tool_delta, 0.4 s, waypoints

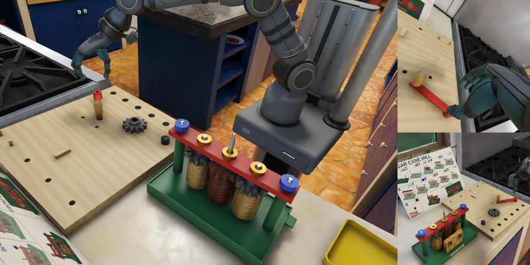R -243 351 668, 0 100 0, -95 0 -31, 46, tips 13 10 105, 18 68 106, 4 69 105. Base. Camera 471, 7 61 79, 99 -11 0

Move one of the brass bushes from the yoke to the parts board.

R555471428501500482501t500500500i500500500 B500500500
